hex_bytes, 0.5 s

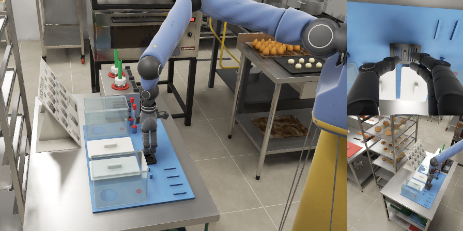R -56 927 1292, -1 100 1, 26 1 -97, 24, tips 0 -24 177, 15 23 178, -15 22 178. Base. Camera 1000, 3 51 86, 100 -6 0

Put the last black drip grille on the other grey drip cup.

8057F982B800800800D82800800800800800800800800800800800800
